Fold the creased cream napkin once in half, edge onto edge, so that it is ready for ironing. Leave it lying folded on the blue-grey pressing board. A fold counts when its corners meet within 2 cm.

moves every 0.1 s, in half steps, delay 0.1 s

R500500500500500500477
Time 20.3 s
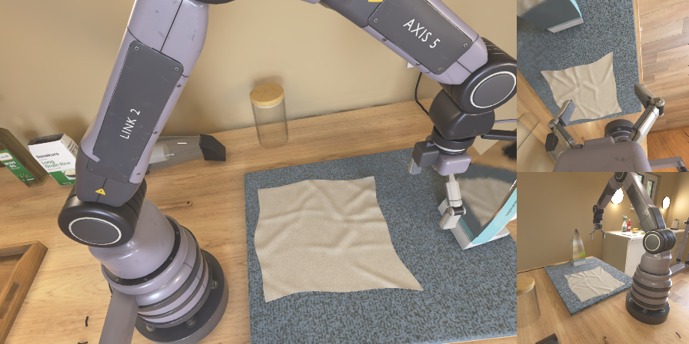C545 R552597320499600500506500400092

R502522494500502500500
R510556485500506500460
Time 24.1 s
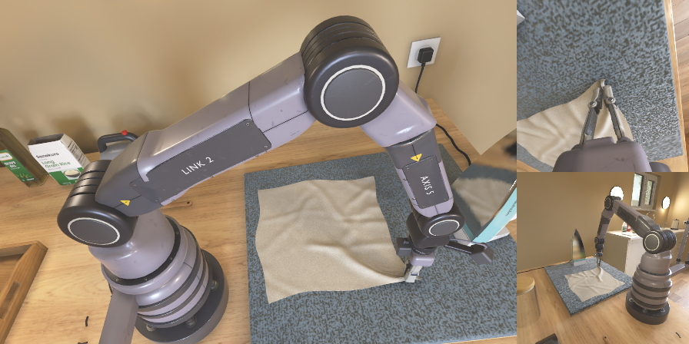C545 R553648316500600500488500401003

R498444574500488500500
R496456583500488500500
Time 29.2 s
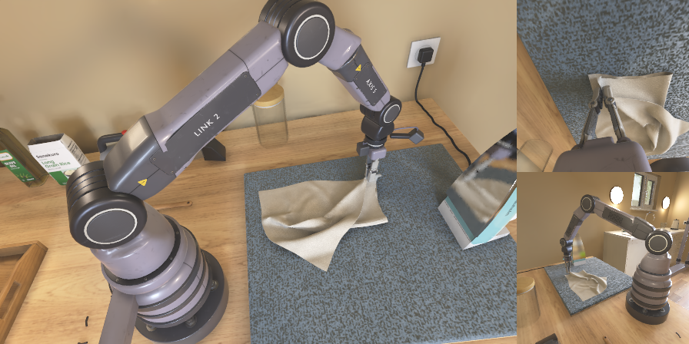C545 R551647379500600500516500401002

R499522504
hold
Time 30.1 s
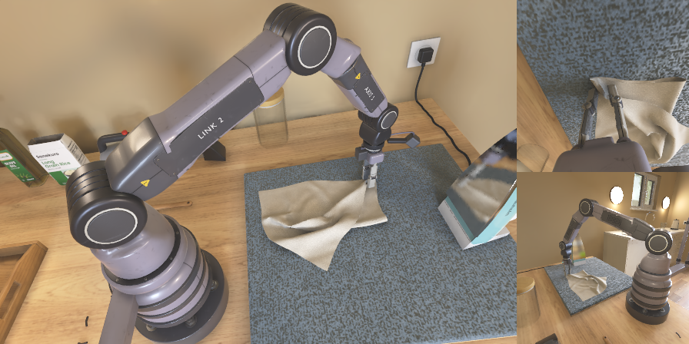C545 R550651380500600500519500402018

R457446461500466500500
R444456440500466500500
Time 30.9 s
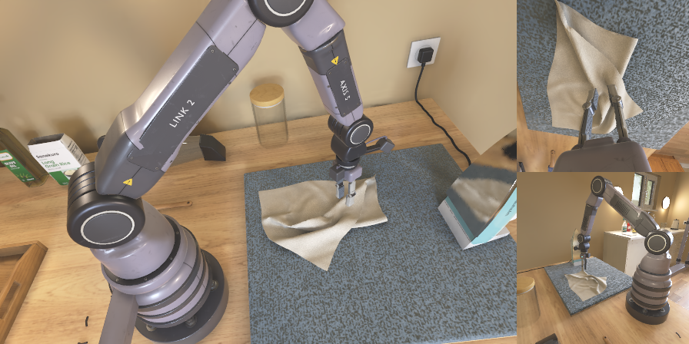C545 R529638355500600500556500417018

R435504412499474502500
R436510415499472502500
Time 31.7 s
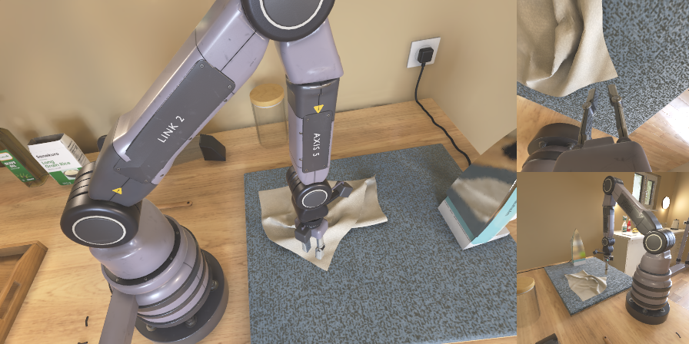C545 R509641328500600500579500439018

hold
hold
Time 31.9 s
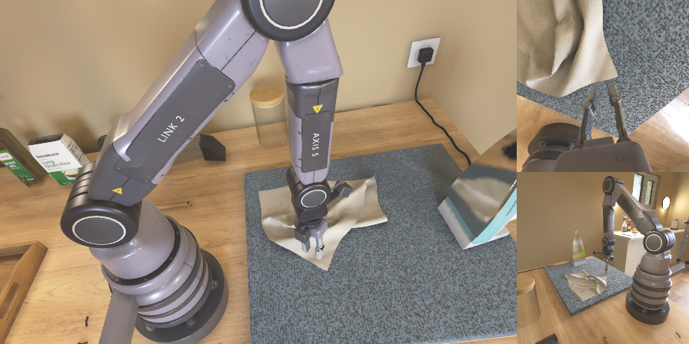C545 R509641328500600500579500439018

R519518505500490500500
R535536511500480500500
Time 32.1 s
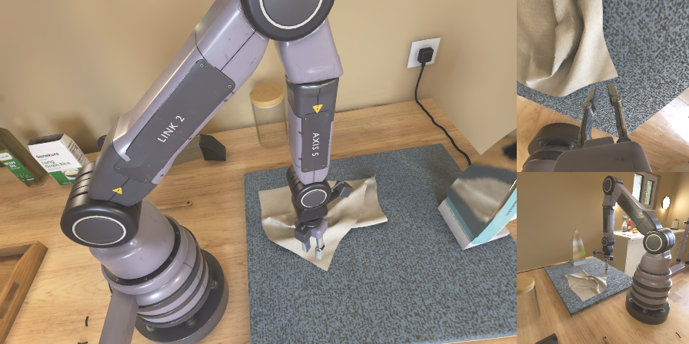C545 R509642328500600500579500439018

R534544513499476502500
R524544509500478500500
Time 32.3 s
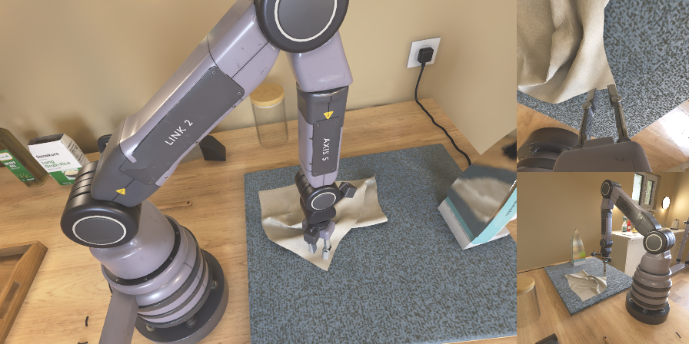C545 R513646330500600500584500446018

R512538505500486500500
R504528501500494500492
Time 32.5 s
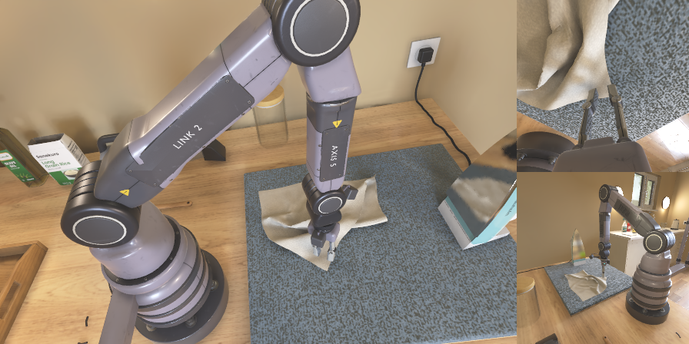C545 R515651331500600500588500453018

R499514502
R496506502500500500484
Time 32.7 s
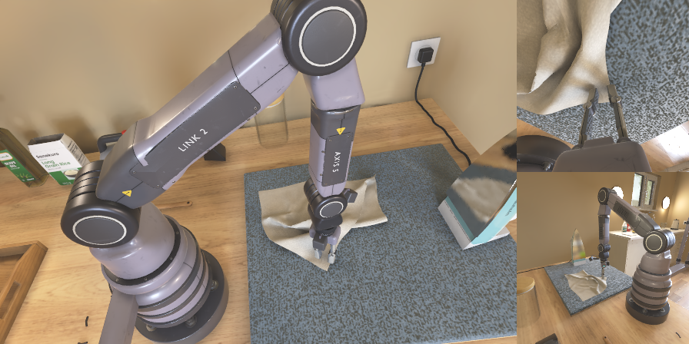C545 R515653331500600500589500454011

R492506504
R491504505
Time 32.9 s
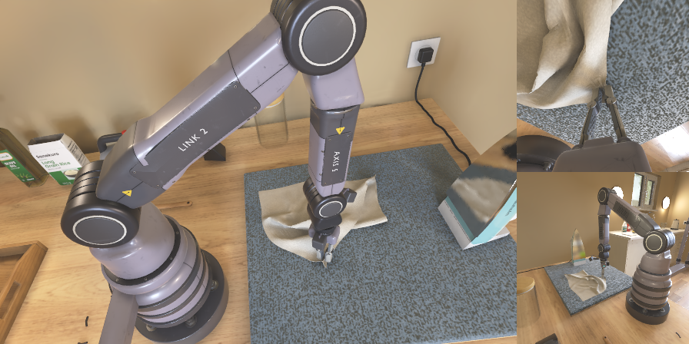C545 R515653331500600500589500454002

R492504504
hold
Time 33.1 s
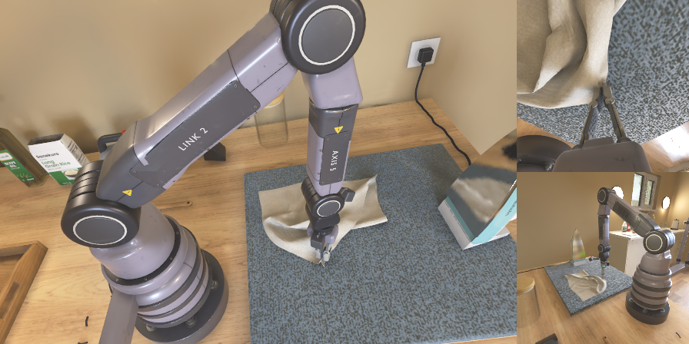C545 R514653331500600500589500454001

R494504501500500500500
hold
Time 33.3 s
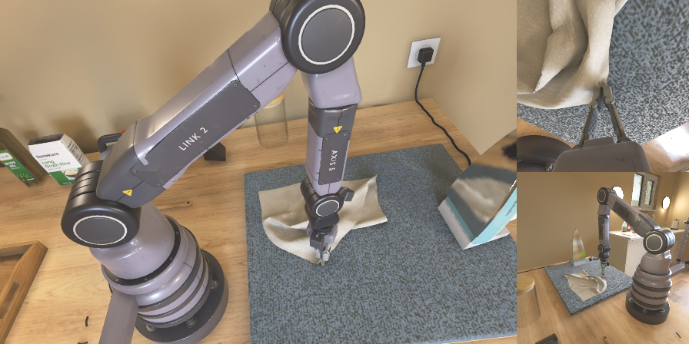C545 R514653331500600500589500454001

hold
hold
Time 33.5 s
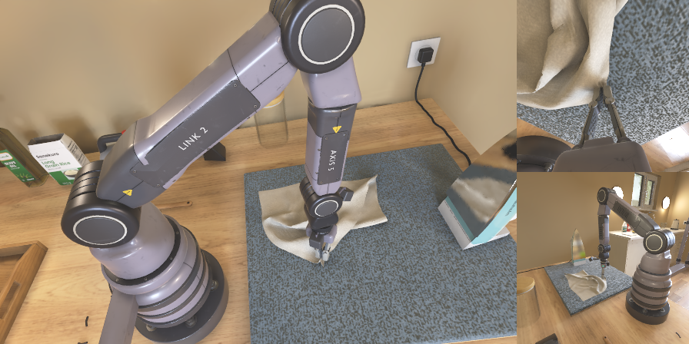C545 R514653332500600500589500454001

R495482503500514500500
R494460508500526500500
R493446515500534500500
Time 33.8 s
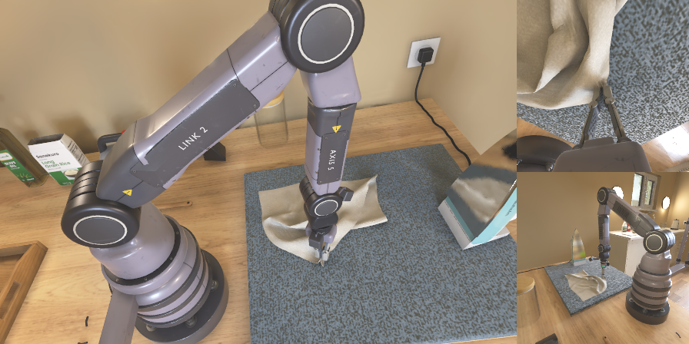C545 R514652332500600500587500451001

R486446523502536501500
R482448531502536501500
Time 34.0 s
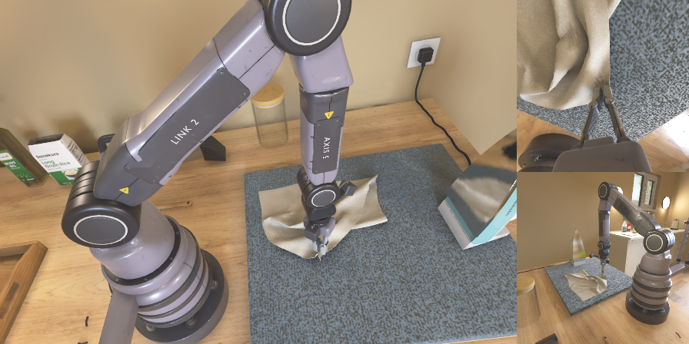C545 R513646333501600500581500441001

R478454539502536501500
R473460548500536500500
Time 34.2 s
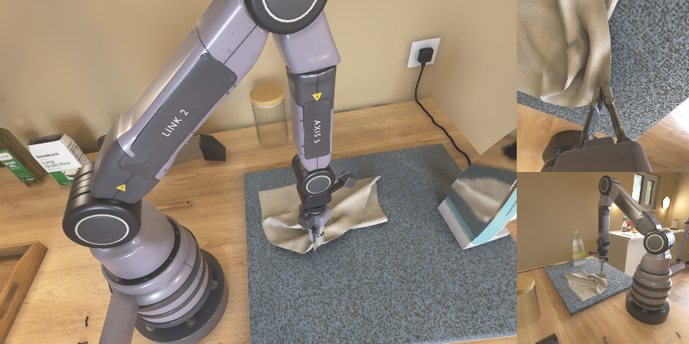C545 R511641336500600500572500431001

R469466555500536500500
R468472560500536500500
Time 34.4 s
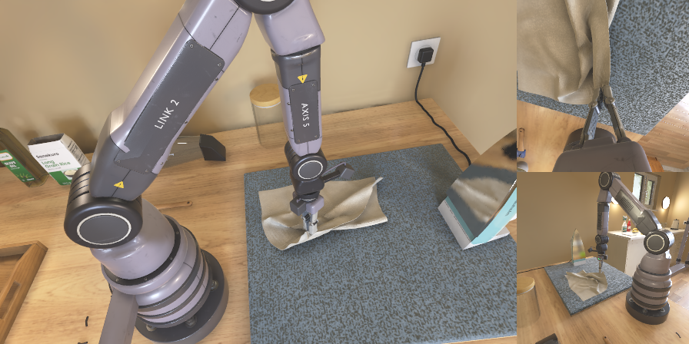C545 R507636343500600501560500420001

R469478562500536500500
R465488564499536502500
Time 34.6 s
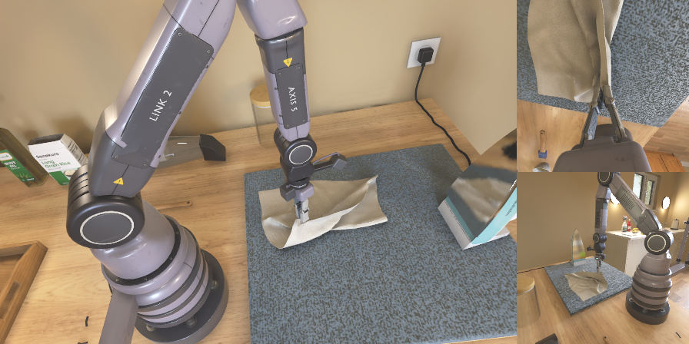C545 R505634347500600501553501415001

R465496567499536502500
R466504565500536500500
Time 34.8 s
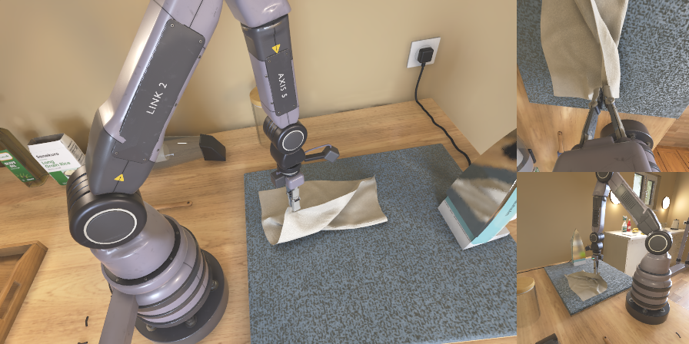C545 R501632354500600500542500409001

R466514563500538500500
R466522560500538500500
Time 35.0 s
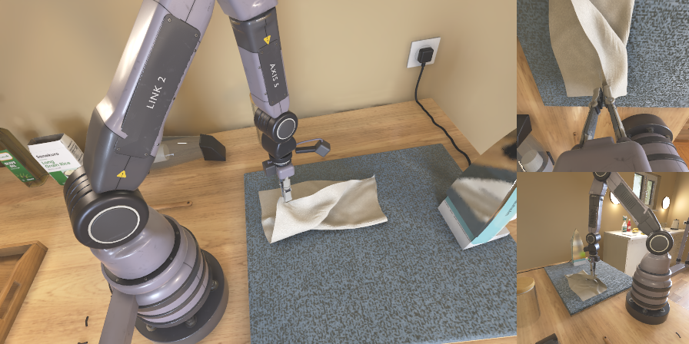C545 R498632361500600500530500405001

R471526554500534500500
R483518533500522500500
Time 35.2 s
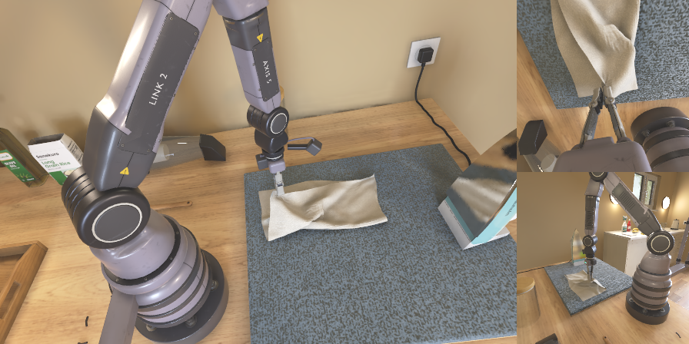C545 R494635367500600500517500401001

R493508512
R499500502501502498500
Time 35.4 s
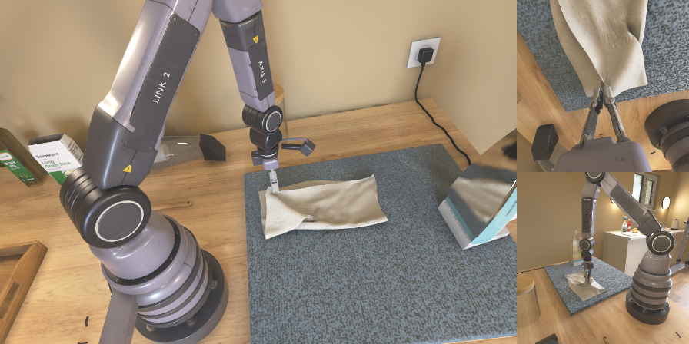C545 R492637371500600500508500400001

hold
hold
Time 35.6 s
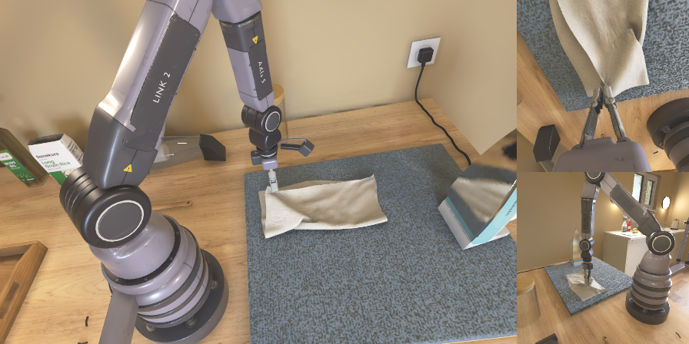C545 R492637371500600500507500400001

R492518519500512500500
R482538537500522500500
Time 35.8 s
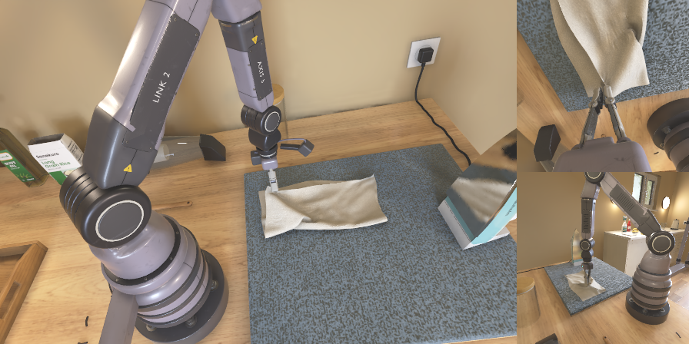C545 R492637371500600500507500400001

R481550541500526500500
R486550532500526500500
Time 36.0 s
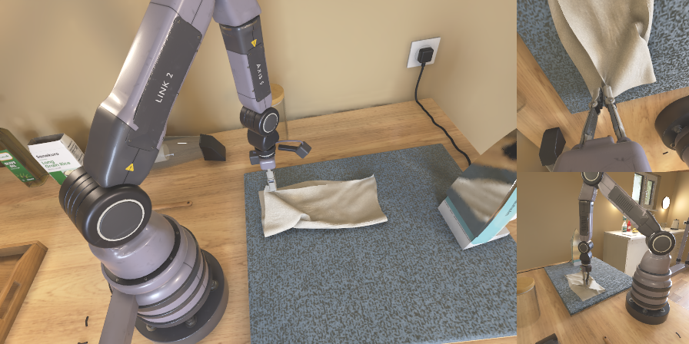C545 R490641375500600500499500400001

R493546520500524500500
R497538510500518500516
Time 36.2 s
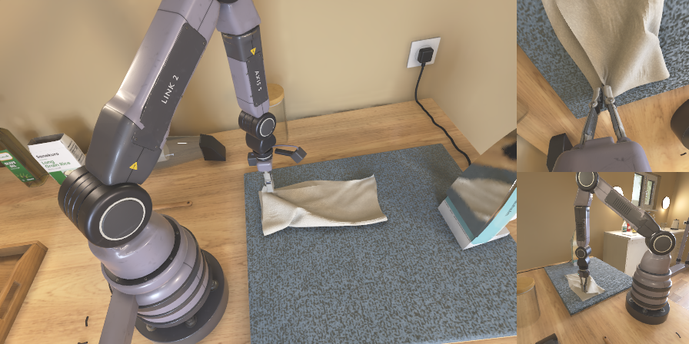C545 R488646378500600500490500400001

R499522504502510501500
hold
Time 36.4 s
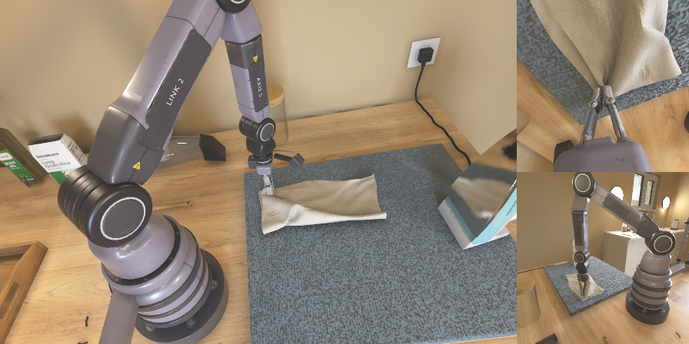C545 R488650380500600500483500401003

hold
R500500500500500500500
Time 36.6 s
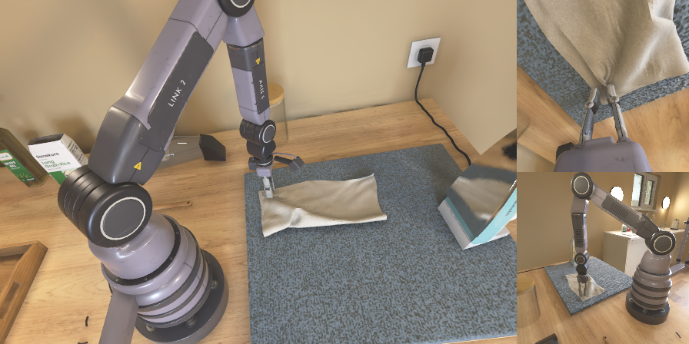C545 R488651380500600500481500402016

hold
R501498498
R513488497
